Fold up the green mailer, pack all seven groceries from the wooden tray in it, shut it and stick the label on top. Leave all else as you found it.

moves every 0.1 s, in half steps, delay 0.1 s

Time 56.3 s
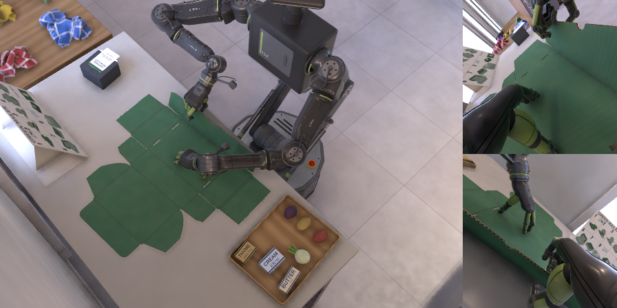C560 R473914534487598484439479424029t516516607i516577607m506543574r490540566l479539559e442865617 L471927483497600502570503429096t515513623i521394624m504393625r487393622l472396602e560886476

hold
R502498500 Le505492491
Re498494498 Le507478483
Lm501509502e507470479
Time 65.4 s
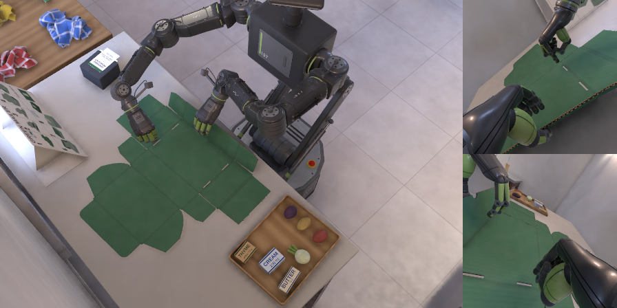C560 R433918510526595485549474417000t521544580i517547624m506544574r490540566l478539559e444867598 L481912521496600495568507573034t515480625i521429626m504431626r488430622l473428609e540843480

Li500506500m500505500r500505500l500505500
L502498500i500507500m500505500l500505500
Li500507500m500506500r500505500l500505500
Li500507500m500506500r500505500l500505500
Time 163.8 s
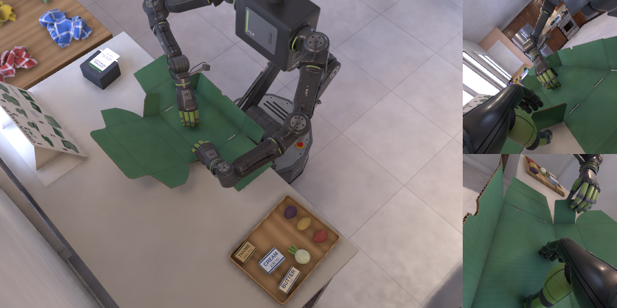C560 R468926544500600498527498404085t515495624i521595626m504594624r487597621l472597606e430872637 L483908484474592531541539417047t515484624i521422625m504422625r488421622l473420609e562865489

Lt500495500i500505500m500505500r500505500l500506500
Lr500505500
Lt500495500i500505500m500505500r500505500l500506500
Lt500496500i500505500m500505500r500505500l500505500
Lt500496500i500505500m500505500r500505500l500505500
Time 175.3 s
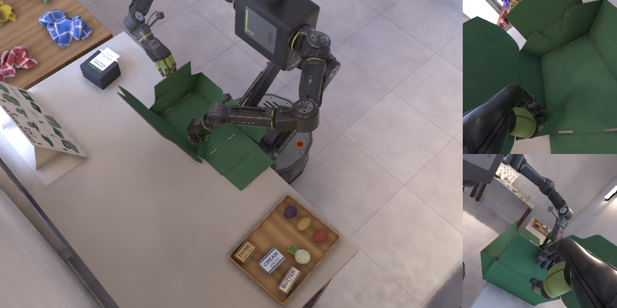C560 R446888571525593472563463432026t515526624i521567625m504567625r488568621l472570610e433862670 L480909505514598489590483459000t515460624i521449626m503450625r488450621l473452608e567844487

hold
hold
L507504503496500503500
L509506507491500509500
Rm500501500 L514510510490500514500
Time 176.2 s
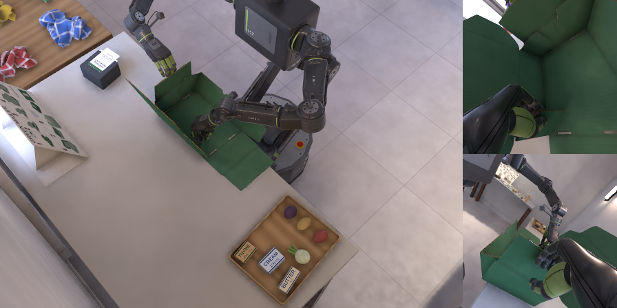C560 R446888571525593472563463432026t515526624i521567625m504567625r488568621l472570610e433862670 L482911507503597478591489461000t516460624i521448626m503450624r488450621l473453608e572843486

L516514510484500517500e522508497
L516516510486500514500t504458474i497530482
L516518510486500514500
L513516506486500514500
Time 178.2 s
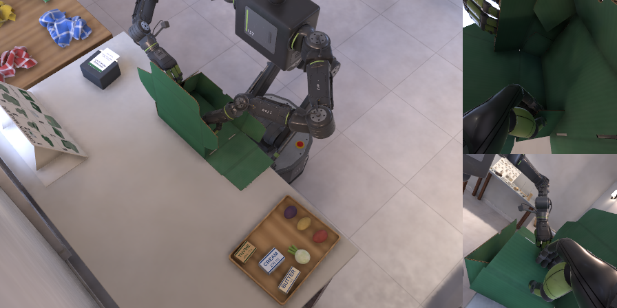C560 R452891561524594475565466432035t515522624i521572625m504573625r488573622l472575610e430862661 L486915511480588457592502462000t515460623i520448626m503450624r488451621l472452609e581851485

R509522491505500503500t500490500i500512500m500516500r500509500l501507500
R507524493505500505500i500512500m500514500l501506500
R504516497i500512500m500512500l500506500
R504506497i500509500
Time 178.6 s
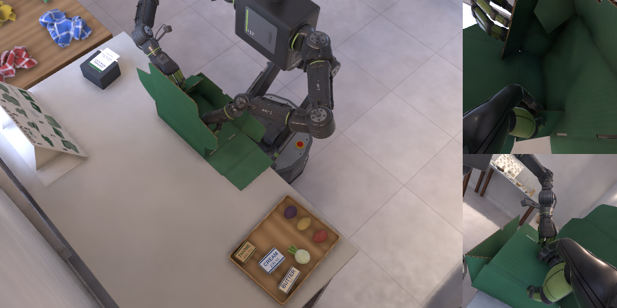C560 R453896560521595478565470431057t515512625i521582625m504587624r488582622l473583610e430863659 L486915511480588457592502462000t515460623i520448626m503450624r488451621l472452609e581851485

Rm500503501
Ri500504500m499500501
Ri500502500m499498501
Rm499497501 L504508501
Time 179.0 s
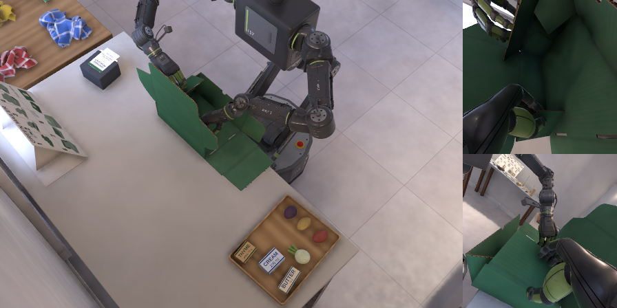C560 R453896560521595478566470431063t515511624i521587625m504590625r488583622l472586610e430863658 L486915511480588457592502462000t515460623i520448626m503450624r488451621l472452609e581851485

Ri500499500m500496501 L502500502t505467483i499521490m502509496r500503499l501500500
Rm500496501 L504498501t501488496i500507498m501503499r500501499
Ri500498500m500496500 L508500501t500501500i500499500m500499500r500499500l500499500
Ri500497500m500496500 L510500498t500503500i500497500m499497500r500497500l500498500
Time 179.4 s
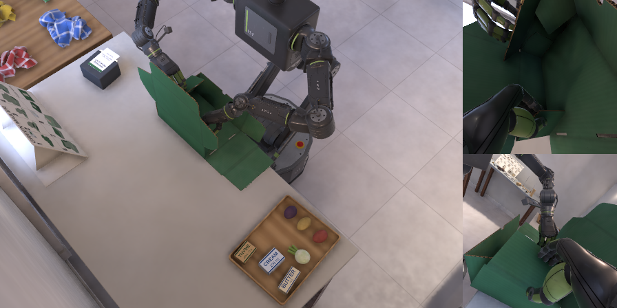C560 R453896559521595478566469431061t515511624i521587625m504586626r488583622l472586610e430863658 L486914511481589458592501462000t515461624i520447626m503449625r488450621l472452609e580851485

Ri500497500m500496500 L510498498t500499499i500500499m500500499r501500500l500500499
Ri500496500m500498500 L511482504t500499499i500494501m500499499r500498500l500498500
L510462515t501502500i500491500m500494500r500494500l500494500
Ri500497501 L514440526498506500500t501516500i500475498m499483501r499483501l500475501
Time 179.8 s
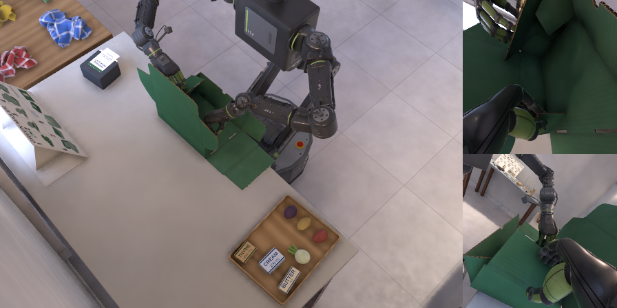C560 R454896559521595478566470431057t515511624i521584625m504582625r488583622l472586610e430863658 L488912512481589458592501462001t514464624i520448626m503448624r488448621l472450609e582850485

L521434529496512501500t501507500i501489499m501493501r500492500l500489500
L522454527494520499500t500515500i501486499m501486501r500487500l501484500
Ri500498500 L523478521490530500500t500503500i500498500m501495500r500494500l501494499e525474502
L523492517490536500500t500506500i500494500m501490500r500489500l501489500
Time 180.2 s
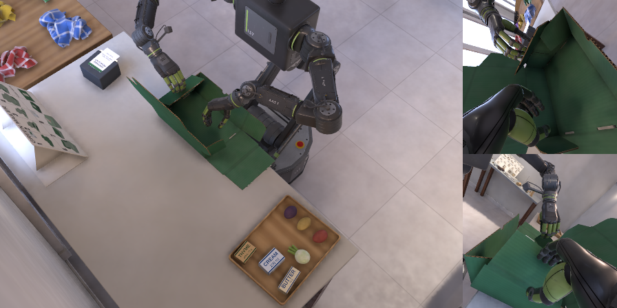C560 R454896559521595478565470431057t515511624i521583626m504582625r488583622l472586610e430863658 L492901518476587457587500451030t515477624i521430625m503433626r488434621l472432609e586844485

L525494514490536500500t500501500i500497500m501495500r500494500l501494500
L523494515490534500500t500503500i500496500m501495500r500495500l500495500
L523494515490534498500m500497500r500497500l500497500
L523492515490536498500t500502500
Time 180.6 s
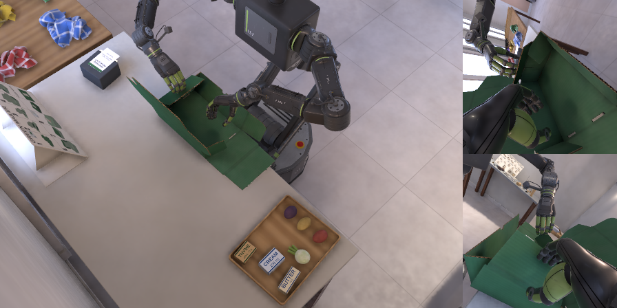C560 R454896559521595478565470431056t515511624i521582626m504582625r488583622l472586610e430863658 L496900521465584458571494430039t515480624i521426625m504426625r488425622l472423609e592840486

Ri500500499 L523492515490536500500t500502500i500498500m500498500r500498500l500498500
L523494517490536500500i500499500m500499500
L523496517490534498500t500502500i500498500m500499500r500499500
Ri500501500m500501500 L523496515490534498500r500499500l500499500e513482506
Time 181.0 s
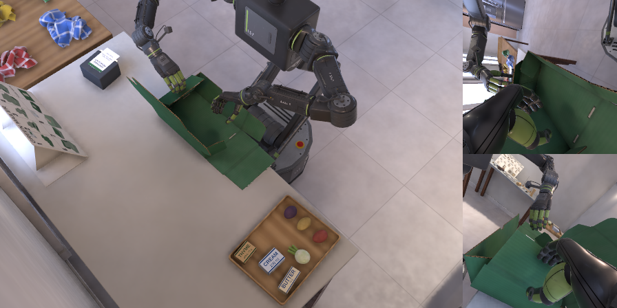C560 R454896559521595478566470431056t515511624i521582625m504582625r488583622l472586610e430863658 L501899524455581462550488414043t515482624i521424625m504424626r488423622l472421609e596837487

L522494513490534500500e513484506
L514494510494522499500e509494503
Le500498500
hold
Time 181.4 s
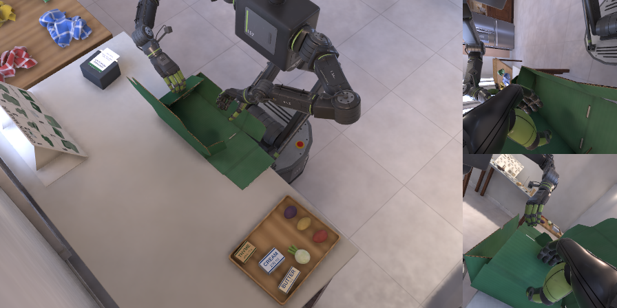C560 R453896559521595478566470431057t515511624i521583625m504583625r488583622l472586610e430864658 L504898527449579467533482407045t515483624i521423625m504423626r488423621l472421609e599834488

Ri500500501
R502500502
hold
L504498499
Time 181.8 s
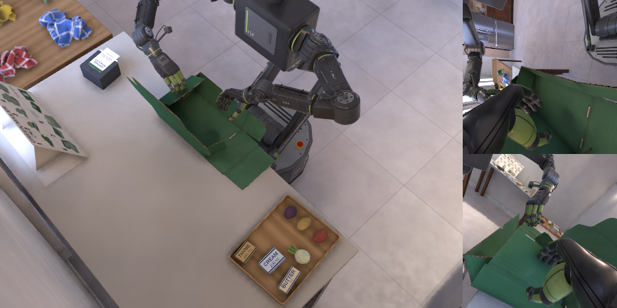C560 R453896559521595478566470431057t515511624i521583626m504583625r488583622l472586610e430864658 L504898527449579467533482407045t515483624i521423625m504423626r488423621l472420609e598834488

L506500499
hold
Ri500501500
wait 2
L505498505496508501500m500499500r500499500
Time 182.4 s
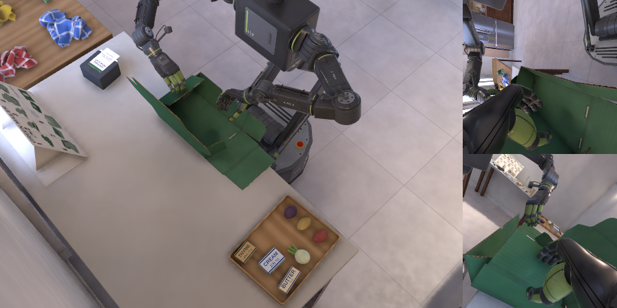C560 R453896559521595478565470431057t515511624i521583626m504583625r488583622l472586610e430864658 L504898526449579467533482407045t515483624i521423625m504423626r488423621l472420609e599834488

L510496511494518501500t500501500i500499500m500498500l500499500
L515496516492526499500
Ri500501499 L515496520492530499500t500502500i500498500r500498500l500498500
L516498522490534500500
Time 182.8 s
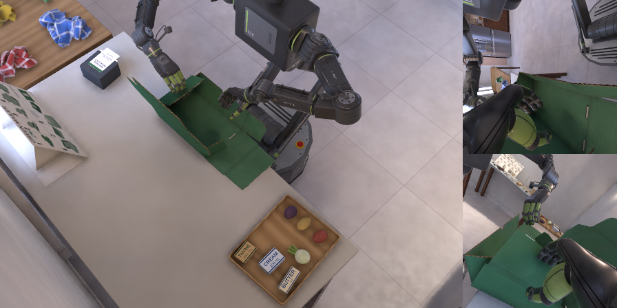C560 R453896559521595478565470431057t515511624i521583626m504583625r488583622l472586610e430864659 L506898528445578470522478405047t515484624i521422625m504422626r488422621l472420609e600834488

L517498520490534498500t500502500m500499500r500498500l500498500
L517496520490534498500i500499500e494494499
L517496520490532500500i500499500m500498500r500499500e492494499
L517498520490532500500e492496499
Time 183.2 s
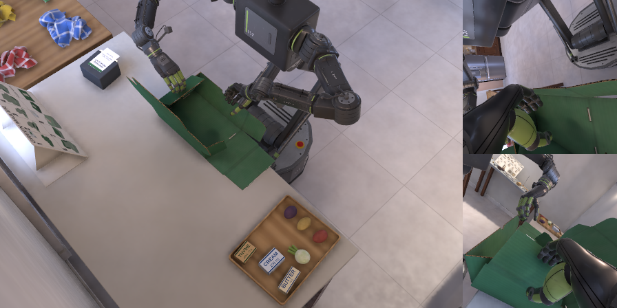C560 R453896559521595478566470431057t515511624i521583625m504583625r488583622l472586610e430864659 L509898533440577479497471404050t515486624i521421625m504421626r487420621l472418609e599834488

Ri500500501 L517502520490534500500e490498500
L517506518490534498500
L517510518491532497500
L515512520492532499500
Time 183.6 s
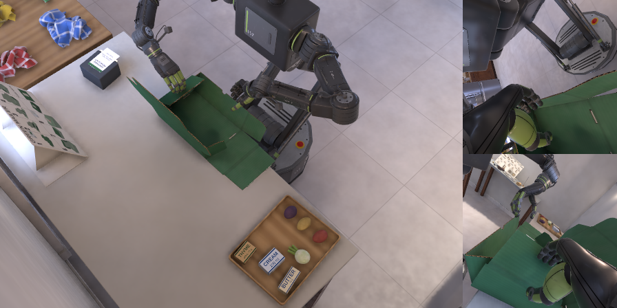C560 R454896559521595478565470431057t515511624i521583625m504583625r488583622l472586610e430864659 L512898537436576488474464411051t515486624i521420625m504419626r487419621l472418609e597834488

L515512520490534500500
L515512520490534500500
Ri501500500 L515514520490532500500
L511516521490532498500e465492497
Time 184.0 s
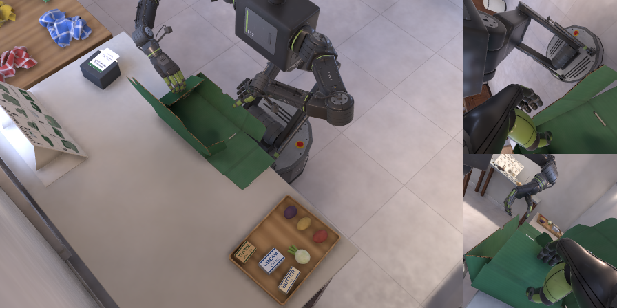C560 R453896559521595478565470431057t515511624i521583626m504583625r488583622l472586610e430864658 L515901542435576499452458423051t515486624i521420625m504419626r487419621l472418609e593835487

L503522520490530498500e455492497
L482538517494520499500e441506497
L465554511498508500500e435518498
L467546507
